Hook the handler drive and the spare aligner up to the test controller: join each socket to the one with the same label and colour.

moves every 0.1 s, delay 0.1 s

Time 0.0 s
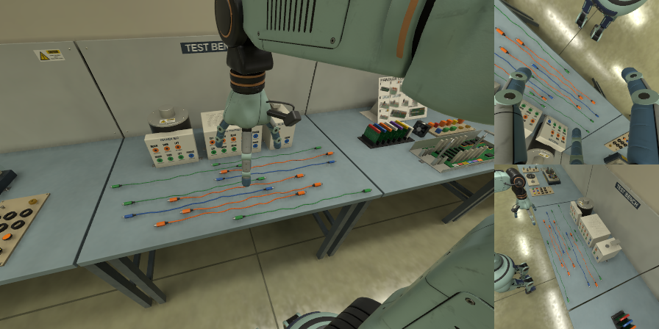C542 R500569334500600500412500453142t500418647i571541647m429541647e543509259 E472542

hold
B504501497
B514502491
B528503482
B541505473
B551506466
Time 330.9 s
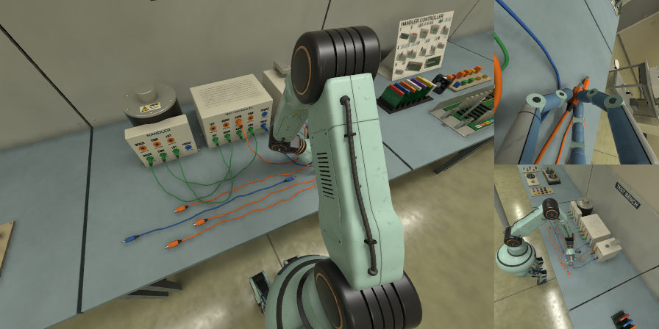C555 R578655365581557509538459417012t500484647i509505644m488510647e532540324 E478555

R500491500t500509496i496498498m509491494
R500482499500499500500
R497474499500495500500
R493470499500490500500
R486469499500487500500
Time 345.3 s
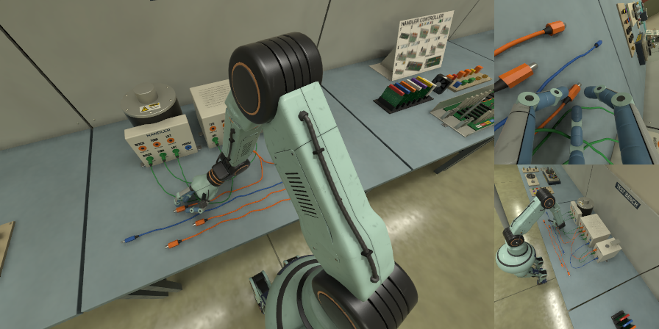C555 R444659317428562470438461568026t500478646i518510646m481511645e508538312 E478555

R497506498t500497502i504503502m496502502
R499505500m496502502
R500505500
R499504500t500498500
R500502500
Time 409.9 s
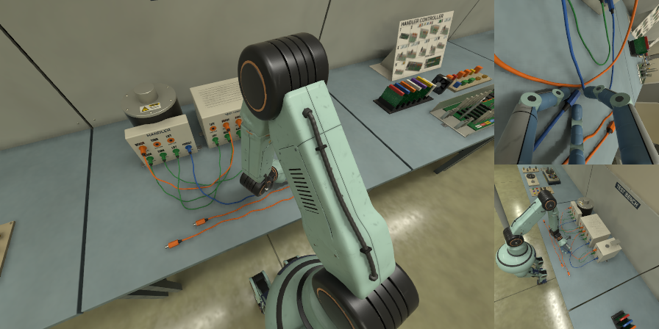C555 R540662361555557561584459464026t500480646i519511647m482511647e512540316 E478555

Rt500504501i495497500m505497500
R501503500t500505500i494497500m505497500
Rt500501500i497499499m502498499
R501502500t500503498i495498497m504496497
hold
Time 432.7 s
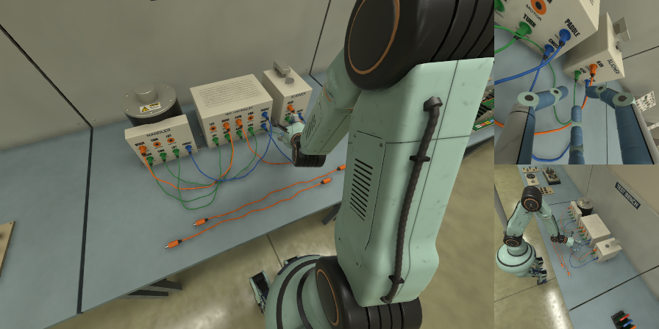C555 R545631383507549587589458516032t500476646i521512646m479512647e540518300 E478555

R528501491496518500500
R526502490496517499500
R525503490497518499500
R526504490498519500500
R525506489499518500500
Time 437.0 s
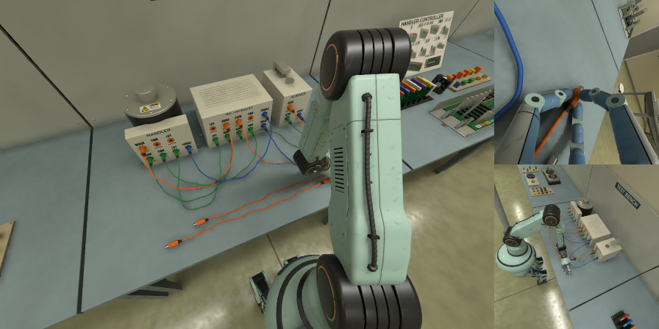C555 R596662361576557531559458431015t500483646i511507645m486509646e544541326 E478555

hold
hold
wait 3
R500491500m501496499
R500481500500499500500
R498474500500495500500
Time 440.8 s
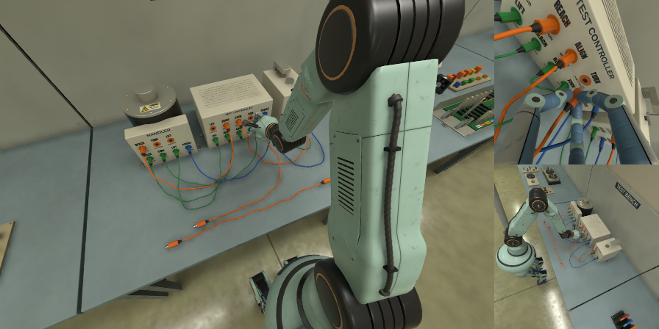C555 R508636394467553578570458558011t500485646i508505643m486509646e535524307 E478555

Rt500504498i502502501m503493497
hold
Rt500503499i502501502m503495498
Rt500502499i503501501m502496498
hold
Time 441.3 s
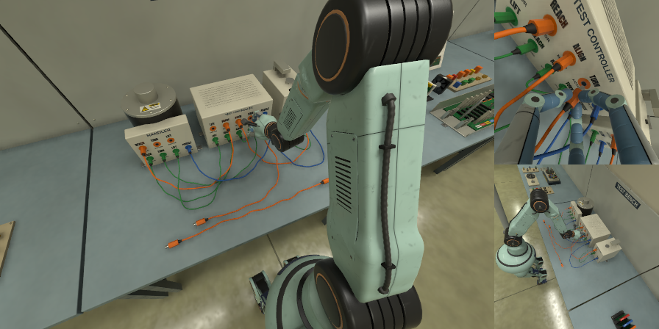C555 R507636396466552578570458558014t500484646i510506644m485508646e534525309 E478555

hold
R499499501496501498500
R497499503493502496500
R497498505492502496500t500503499i499500500m503496499
R497498505492502496500
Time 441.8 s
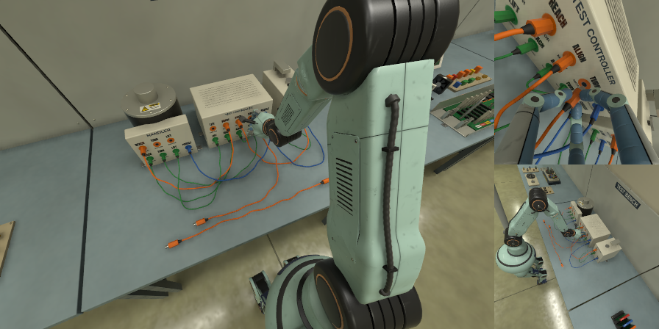C555 R507636397470560574569460560016t500484646i512507644m485508646e534523307 E478555

R498498502494501498500i500500501
R499499500
hold
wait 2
R500500501
R499500502
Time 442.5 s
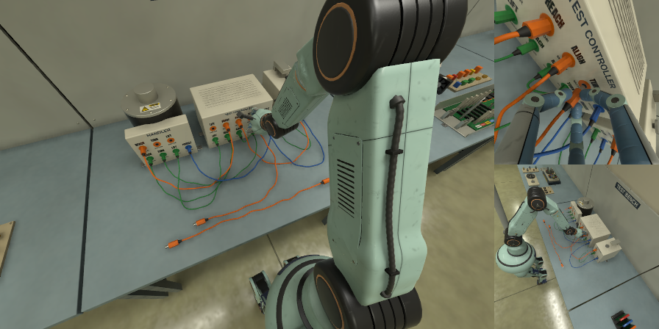C555 R506636397472564571569462562016t500483646i512507645m485508647e533523306 E478555

R499500502
R499500502
R500501502
R500502502
R500502502
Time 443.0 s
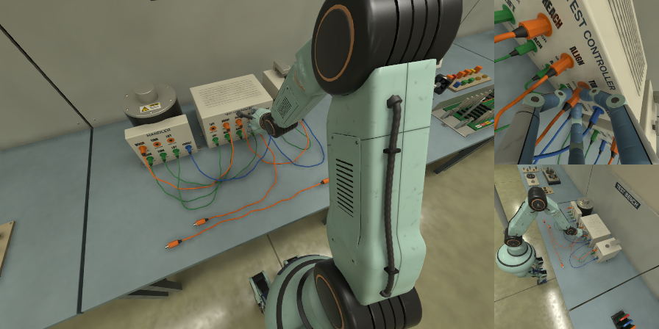C555 R506636398472564571569462562016t500483646i512507645m485508647e533523307 E478555

hold
R500501501
hold
R500500501
R499500501
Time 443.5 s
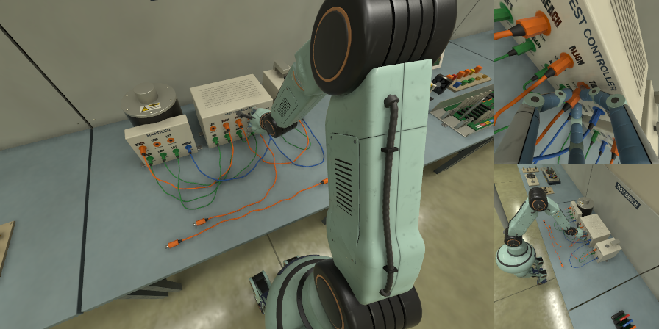C555 R506637399472564571569462562016t500483646i512507645m485508647e533524307 E478555

R499500501
hold
hold
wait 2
R500500501t500505498i496498498m507495496
R500499502t500506498m508494496
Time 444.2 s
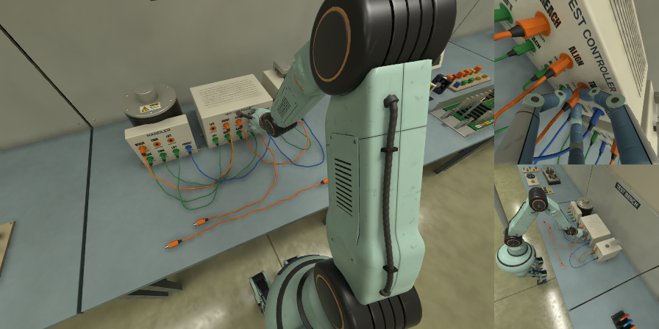C555 R506637399472564571569462562016t500483646i512507645m485508647e533524307 E478555

Rt500507497i495497497m509494495
R499499503t500508497i495497497m510493495
Rt500510495i494496496m512491493
Rt500511495i493496496m513490492
R499500502t500512494i492495495m515489491
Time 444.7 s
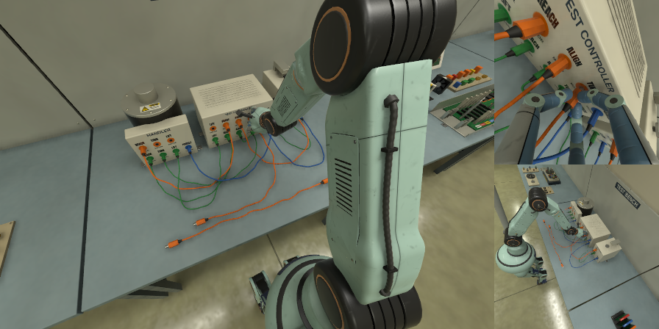C555 R506636400472564571569462562012t500484646i508505643m486508646e533524307 E478555

R499500503t500513493i490494494m517488489
R498501504i491494494
R498501504
hold
R498501504
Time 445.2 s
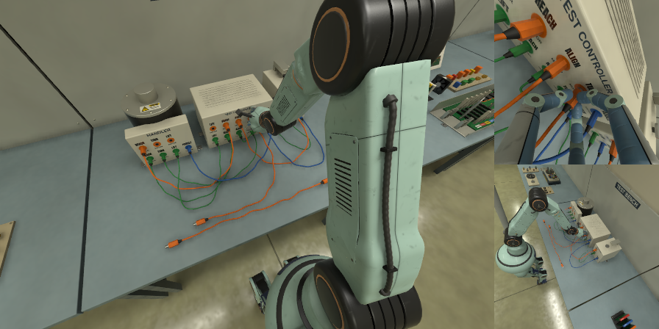C555 R505636401472564571569462562011t500485645i507504642m486508646e533524308 E478555

R498501505
R498501505
R498502506
R497502506i493495496
R497502506
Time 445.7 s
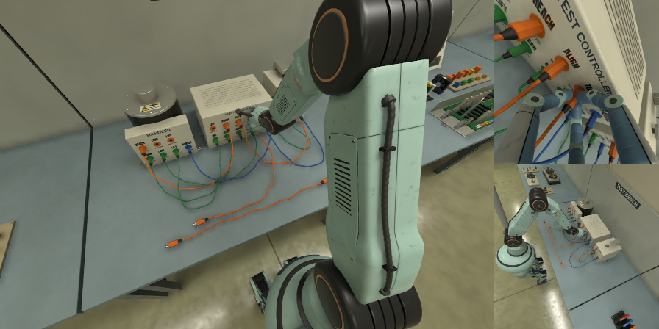C555 R505636402472564571569462562010t500484645i507504642m486507646e533524308 E478555

R497501507
R498501506
R498501506
hold
hold
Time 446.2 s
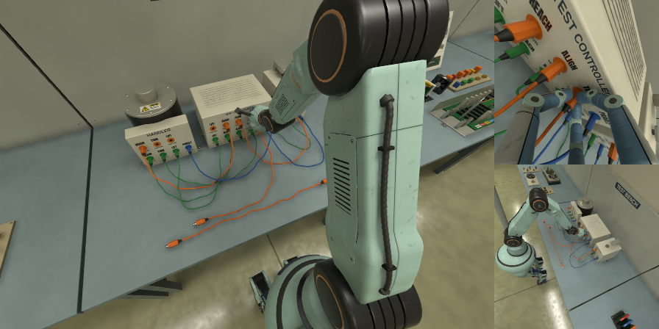C555 R505636402472565571569462562010t500484646i507504642m486507646e532525309 E478555

hold
Rt500514493i494495496m516488489
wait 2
R499501502
R500500499t500510496i496496498m512491493
R501500499t500503499i498499499m504496498
R501500499t500499500i501501500m499500500
R501500499t500497500i503502500m497501500
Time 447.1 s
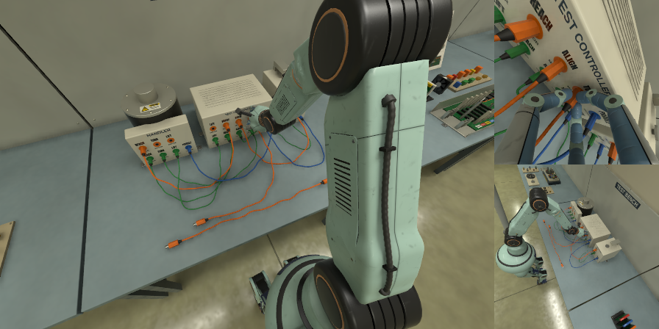C555 R505636401472564571569462562011t500483646i507503642m486508646e533524308 E478555

R501500498t500496499i504503500m496501499
R503500492
R505500488m498501500
R504500492t500499501i505503503m498502501
Rt500499501i507504503
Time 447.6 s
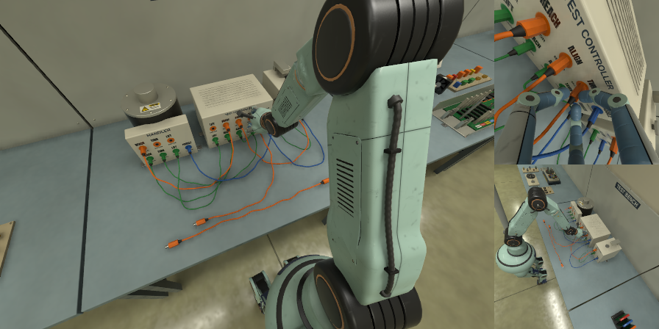C555 R506636398472564571569462562020t500479645i511506642m482509645e533523307 E478555

Rt500498501i507504504
Ri505503502
R500499499i504502502m499501501
R503492492501501500500
R507485484501503500500m499501500
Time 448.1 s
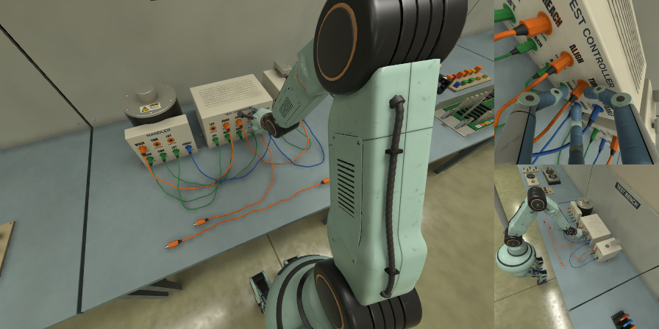C555 R507635397472564571569462561029t500477646i519511646m481511647e534523306 E478555

R511486477501507500500
R513490475501510500500
R516495478501514500500
R519499482501517500500
R520500485501517499500
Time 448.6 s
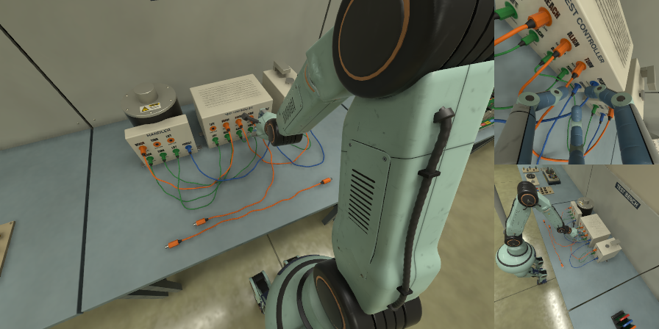C555 R514629386485562577579461547030t500477646i520511647m480511646e535516295 E478555

R523500486501517499500
R524500488501518500500
R525501490500518500500t500499500i501501500
R525501490500518499500
R526501489501518499500
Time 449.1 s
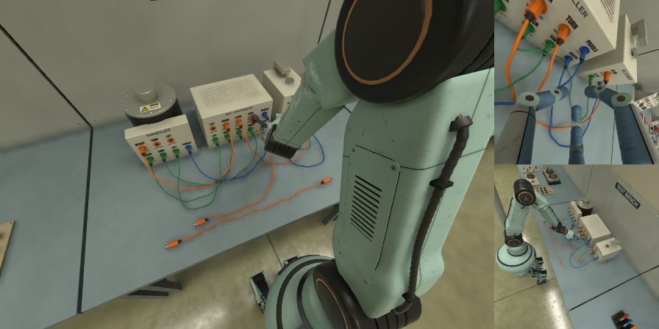C555 R528630379511561578590460519031t500477646i520512647m480511646e534514292 E478555

R525501488501518500500
R525502486501518500500
R524504484501518499500
R522506483501518499500
R521509482501518499500
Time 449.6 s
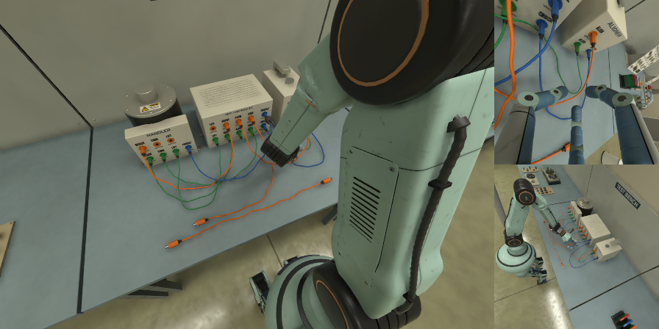C555 R542631371536560572591460488031t500476646i521512647m480511646e533514291 E478555

R522512480500518499500
R522515479500518499500
R522518479501517499500
R522521478501517499500
R522522477500518499500
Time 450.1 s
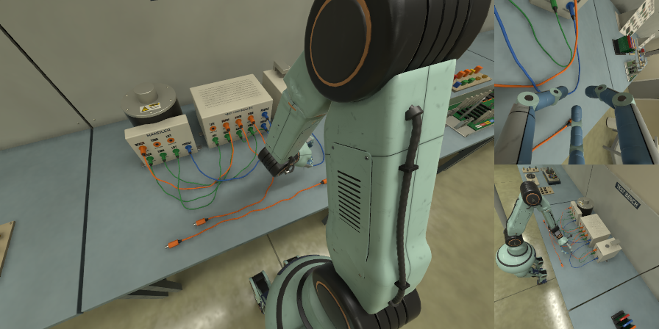C555 R555639360558559557582459459031t500476646i521512647m480511646e529518298 E478555

R522522477500517499500
R523522478501516499500
R523525478500515499500
R522527479500512500500
R517523483500508500500
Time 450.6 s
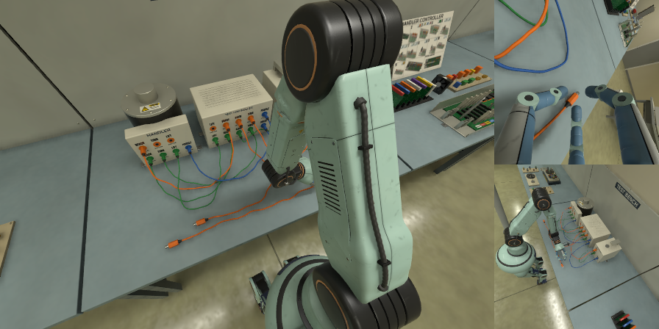C555 R569653346573557536564459436031t500476646i521512647m480511646e526531313 E478555

R511517488500506500500
R505508494
hold
R500500500
hold
hold
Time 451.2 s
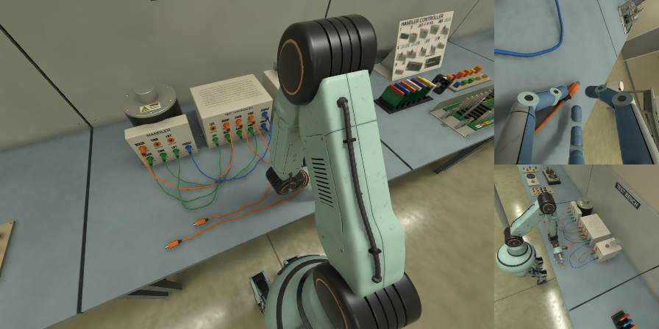C555 R572658342575557533561459432031t500476646i521512647m480511646e525535317 E478555

R505503504
R510506506
R509506506
R505506504
R501505502
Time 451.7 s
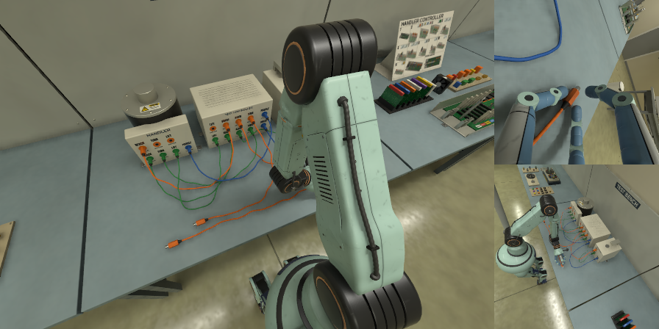C555 R575660344575557532561459432031t500476646i521512647m480511646e527537320 E478555

R500504500
R500505500
R500504500
R500502500
R500502499
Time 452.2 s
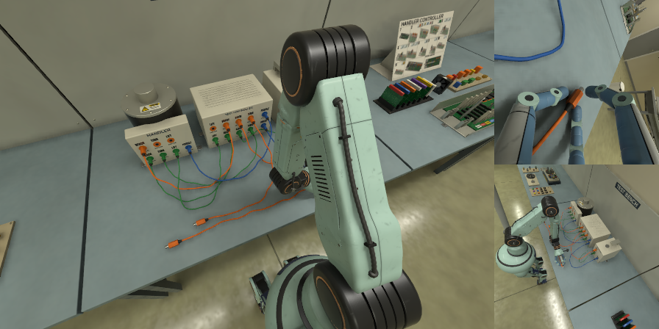C555 R575662345575557533561459432031t500477646i521512647m480512646e527539322 E478555

Rm499500500
Rt500498501
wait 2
Rt500510501i490494500m509494501
Rt500501500i496498499m502498499
Rt500504498i493496497m506496497
Rt500504498i494497497m506496497
Ri496497499m505497499
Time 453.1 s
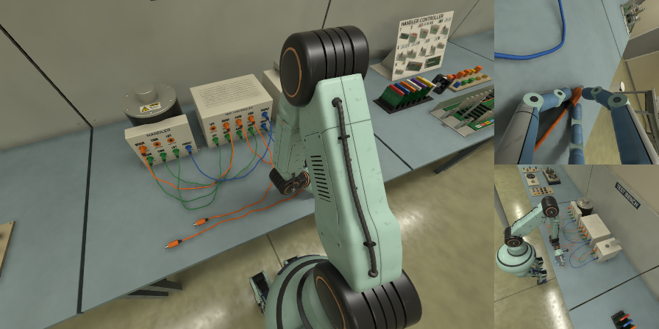C555 R575662345575557533561459432020t500482646i515509646m484509646e527539322 E478555

Rt500504500
R500501500
Rm503496498
hold
hold
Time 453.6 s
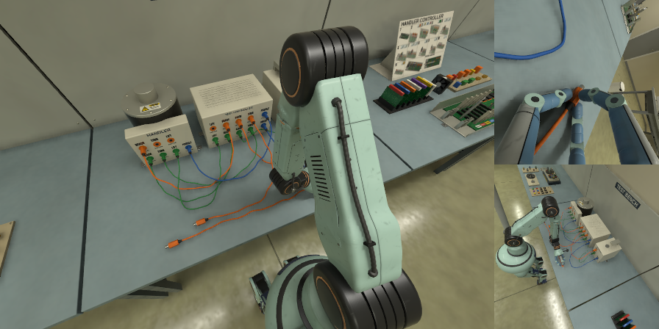C555 R575662345575557533561459432014t500484646i511506645m486509646e527540322 E478555

hold
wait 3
Ri499500500m503495498
Rt500503499m504495498
hold
hold
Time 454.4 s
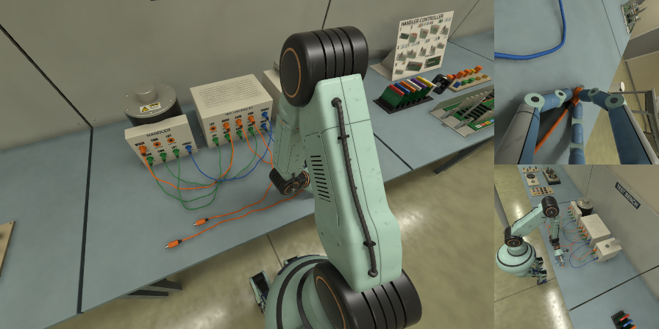C555 R575662345575557533561459432014t500484646i510506645m486509646e527540322 E478555

R500491500t500506498i496498498m507493496
R500482500t500506497i495497497m508492495
R498476502500497501500t500504498i498499499m505494497
R494475504500493501500t500502499i503502501m502496498
R487474509500491500500t500503499m503495498
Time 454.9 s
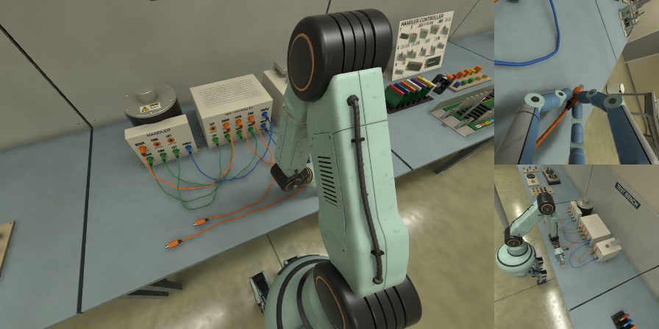C555 R574653346573558537565459436012t500484646i508505643m487509646e529530314 E478555

R481475514500490500500t500503499m502496498
R475475518500489500500
R474478518500489500500
R473480519499488501500
R473482518499488501500
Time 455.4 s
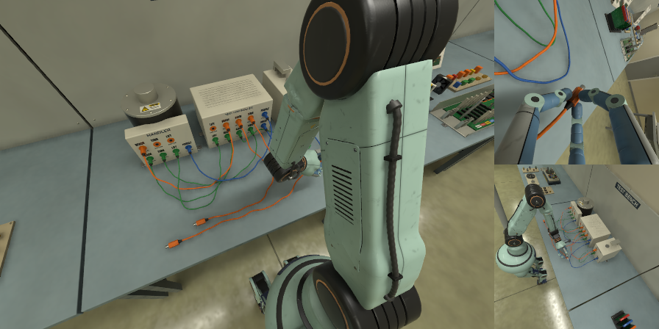C555 R562641354565558549575459449014t500483646i511506644m486509646e529522303 E478555

R472483517500487501500
R472483515500486501500
R472482514499485500500
R471482514499485500500
R470483513500485501500
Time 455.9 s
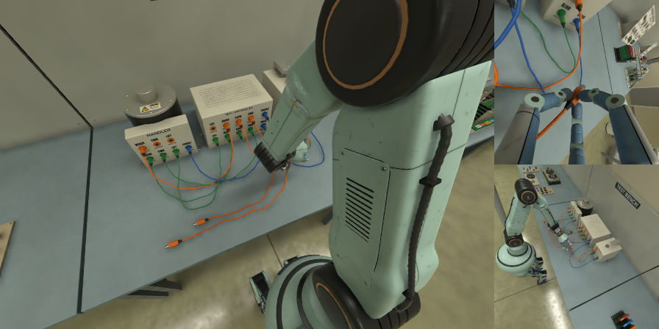C555 R544631364548560564587459473014t500483646i511506644m486509646e530514290 E478555

R470484512500485501500
R469485512499484501500
R470487512499485501500i499499500m503495498
R469490511499485501500
R468493509499485501500t500504498m504494498
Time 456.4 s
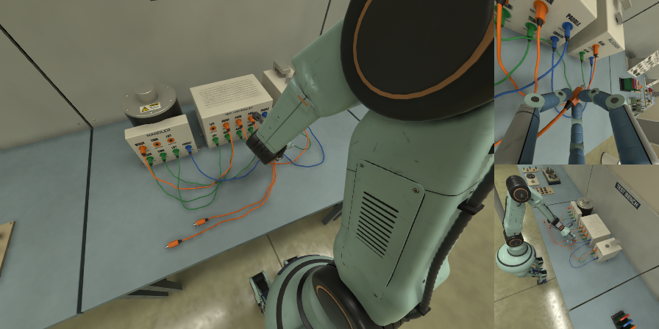C555 R529624370530561573592460496014t500483646i510506644m486509646e532511284 E478555

R468496508500485501500t500505498i498499499
R467499507500485500500t500506498i497498499m506493497
R466501505500485500500t500506497i497498498m507493496
R465502504500486501500t500507497i496498498m508492495
R464503503500486501500i497499498
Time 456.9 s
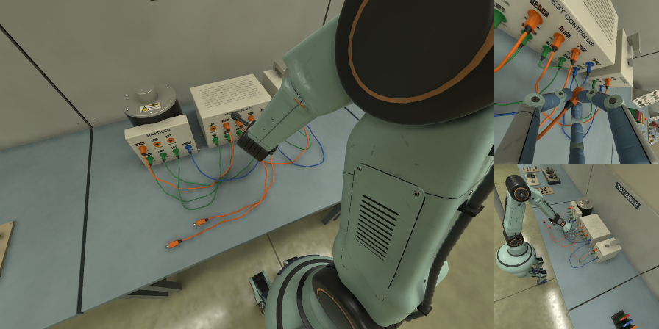C555 R508623374506562578589461524011t500484646i508504643m486508646e530512284 E478555

R464504502500486500500i498499499
R465504501500486500500
R465505501500485501500
R467506501500486501500
R467507501501486501500
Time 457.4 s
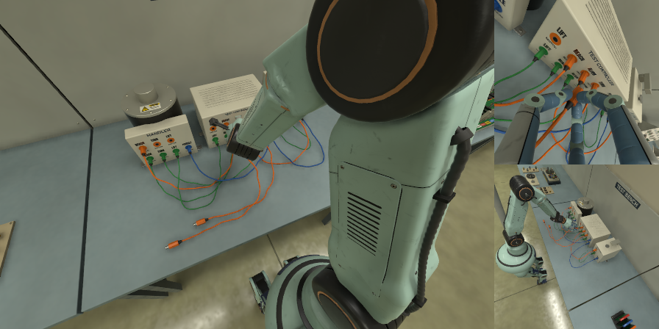C555 R490625375488562578581461544011t500484646i507504643m486508646e527514287 E478555

R467513499503488501500
R467518498505489502500i499500500m507491495
R472520501505491502500
R479519506504492502500
R486513511503495501500
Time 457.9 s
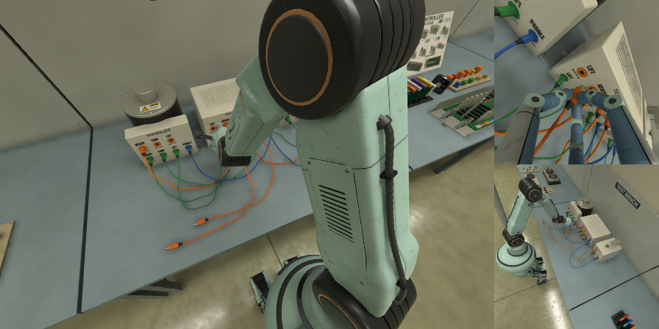C555 R472635375470556577570458558011t500484646i507504643m486508646e517522297 E478555

R492506513
R497502508t500506497i502501501m506492496
Rt500505498i503502502m505493497
hold
R500500500t500504498i501501500m503495498
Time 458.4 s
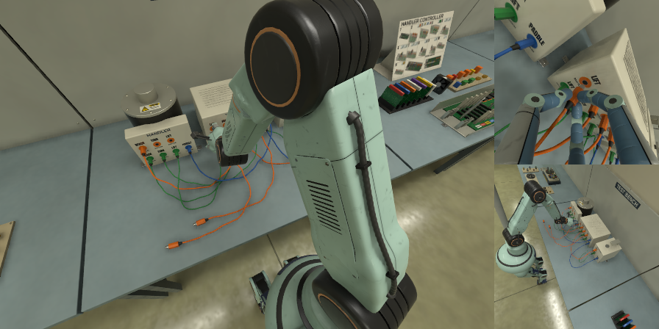C555 R469636379469555578570458558013t500484646i509505644m486508646e515525300 E478555

Rt500503498i501500500m503496498
hold
hold
hold
hold
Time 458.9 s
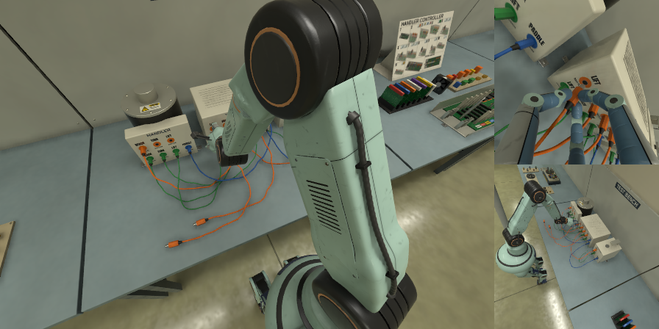C555 R469636379469555578570458558014t500483646i510506644m486508646e515525300 E478555

hold
R499499503497501499500
R498499505495502498500
R498499505494503498500
R498499504493502498500
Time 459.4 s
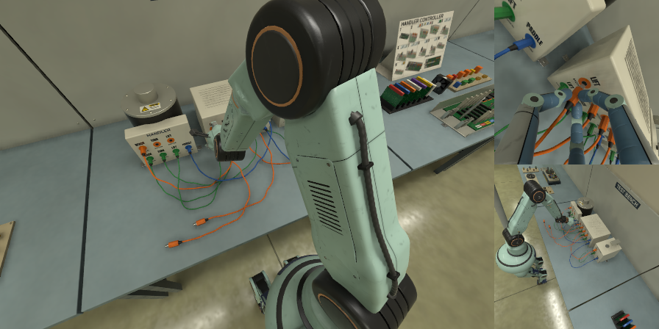C555 R469636380471559576570459558014t500483646i510506644m486508646e515524300 E478555

hold
R500499501
hold
hold
hold
hold
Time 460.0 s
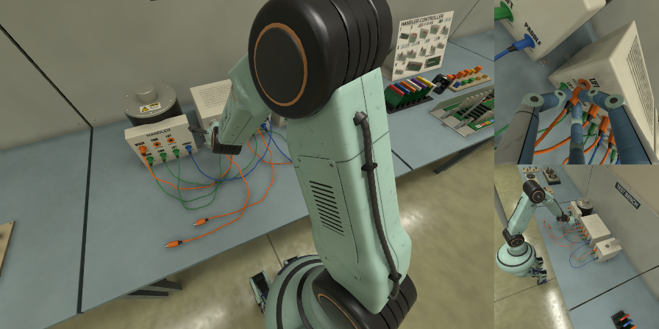C555 R469636381473563573570461560014t500483646i510506644m486508646e516523299 E478555

R499500501
R499499502
R499499502
hold
R500501501
R501502502
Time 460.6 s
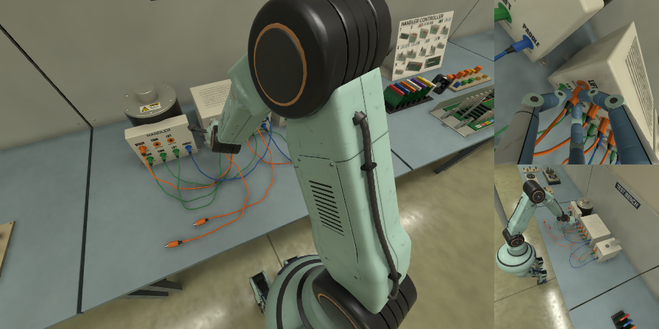C555 R468635382473563573570461560014t500483646i510506644m486508646e516524299 E478555

R501502502
hold
R499500502t500504499m504495497
R498500502i498500500m506494497
R498500502t500505498i497499498m507495496
